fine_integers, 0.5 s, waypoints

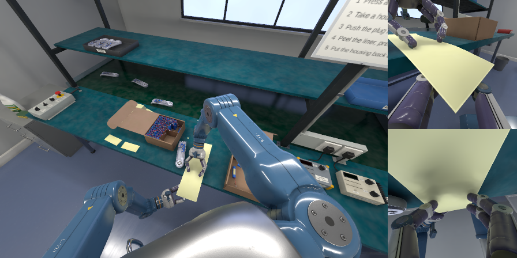R 441 -175 770, -51 37 -78, -69 -72 11, 55, tips 0 -36 145, 12 35 147, -12 35 146. L 377 -103 717, 2 -98 -17, -100 -2 0, 0, tips 0 2 143, 12 1 145, -12 1 145. Camera 149 -32 1551, 58 -27 -77, -41 -91 1
44110,-17514,77010,-26051,10986,9722,5455,0,-3646,14545,1151,3531,14668,-1151,3508,14647,37742,-10319,71673,13487,-13294,11356,0,0,152,14293,1152,50,14494,-1152,50,14494

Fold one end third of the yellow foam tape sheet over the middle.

44113,-17407,76761,-26095,11036,9734,5845,0,-4008,14560,1152,3536,14705,-1152,3505,14643,38582,-11662,76904,13638,-13200,11461,0,0,-2018,12844,1151,1882,13392,-1151,1882,13391
